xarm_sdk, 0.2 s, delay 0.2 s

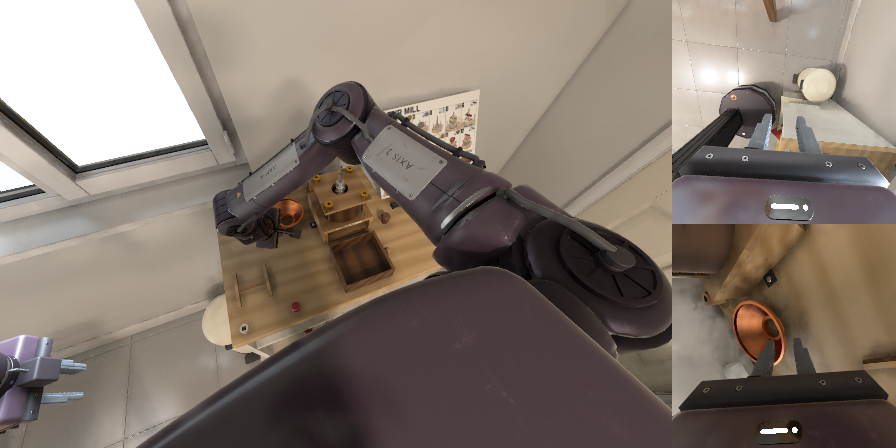R 560 -111 75, 42 -34 -84, -66 52 -54, 26. L 364 341 212, 1 0 -100, 98 -17 1, 35. Base. Head -33 56. Camera 115 -35 714, 47 -30 -83, -54 -84 0
right.set_servo_cartesian([559.5, -111.5, 74.6, -147.1, -0.2, -128.6])
right.set_gripper_position(203)
left.set_servo_cartesian([364.5, 340.9, 211.7, 179.6, 0.0, 80.1])
left.set_gripper_position(268)
base.move(0.0, 0.0, 0.0)
head.move(-32.8, 56.0)

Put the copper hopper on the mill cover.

right.set_servo_cartesian([572.2, -122.6, 49.8, -147.1, 0.0, -128.5])
left.set_servo_cartesian([364.9, 340.3, 211.5, 179.7, -0.1, 80.1])
